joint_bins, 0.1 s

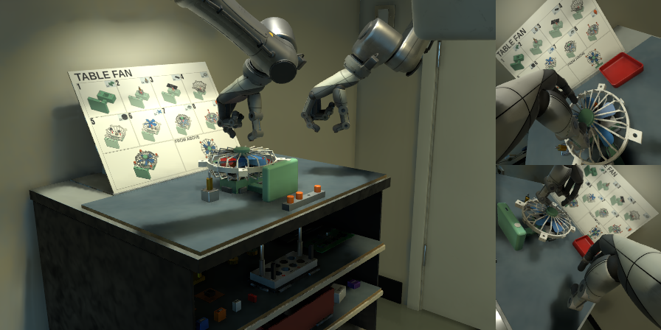R joints 79 67 -126 114 -4 -24 104, 563 -232 118, 0 0 -100, 84 54 0, 16, tips 16 28 122, 18 73 124, 7 47 80, -11 44 71. L joints 84 25 -110 102 38 -70 124, 625 -28 121, 0 0 -100, -99 -13 0, 25, tips 15 -22 122, 17 -80 124, 7 -47 80, -11 -43 71. Torso joints 833. Camera -245 675 346, 75 -62 -25, -64 -77 -2

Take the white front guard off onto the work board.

128 128 128 128 128 128 128 39 128 128 128 128 128 128 128 128 128 128 128 128 126 127 127 126 126 129 128 71 128 128 128 128 128 128 128 128 128 128 128 128 128
